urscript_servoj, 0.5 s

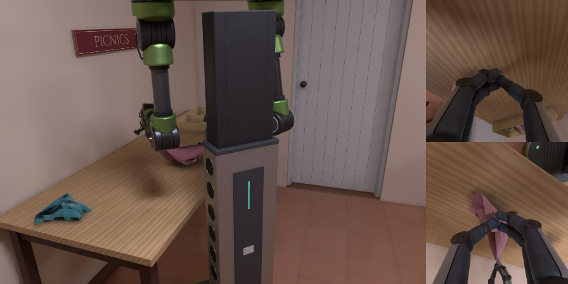R joints -19 -18 117 -16 -53 -138, 437 -99 154, 17 23 -96, -96 24 -12, 0, tips 0 -6 143, 12 6 145, -12 6 145. L joints -5 -7 107 -7 -51 -152, 527 170 150, 19 -19 -96, 95 29 13, 0, tips 0 6 144, 12 -4 147, -12 0 145. Torso joints 788. Base. Camera -1060 515 726, 86 -37 -34, -41 -91 -3
servoj([-0.3351, -0.3149, 2.0467, -0.2865, -0.9207, -2.4031]) # right
rq_move(255) # right
set_thumb([0.000, -0.006, 0.143]) # right
set_index([0.012, 0.006, 0.145]) # right
set_middle([-0.012, 0.006, 0.145]) # right
servoj([-0.0834, -0.1192, 1.8663, -0.1277, -0.8921, -2.6548]) # left
rq_move(255) # left
set_thumb([0.000, 0.006, 0.144]) # left
set_index([0.012, -0.004, 0.147]) # left
set_middle([-0.012, 0.000, 0.145]) # left
set_torso([0.788])
set_base([0.000, 0.000, 0.0000])

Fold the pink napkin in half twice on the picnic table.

servoj([-0.2076, -0.1349, 2.0185, -0.1464, -1.0889, -2.5801]) # right
set_thumb([0.000, 0.004, 0.138]) # right
set_index([0.012, -0.003, 0.142]) # right
set_middle([-0.012, -0.002, 0.142]) # right
servoj([-0.1008, 0.0476, 1.8207, -0.1027, -1.0456, -2.6716]) # left
set_thumb([0.000, -0.006, 0.138]) # left
set_index([0.012, 0.009, 0.141]) # left
set_middle([-0.012, 0.007, 0.141]) # left
set_base([0.000, 0.000, -0.0002])
